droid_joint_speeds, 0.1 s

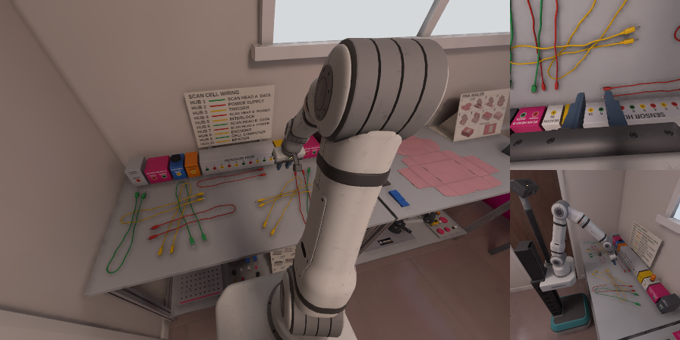R joints 15 11 123 10 29 -25, 520 -106 205, 31 0 -95, -1 100 0, 28. Torso joints 572. Base. Camera 4 132 727, 70 -16 -70, -22 -97 0

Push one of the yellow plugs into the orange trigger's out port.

[-0.10, 0.55, -0.14, 0.96, -0.71, -0.91, 0.75, 0.000, 0.000, 0.000, 0.00]
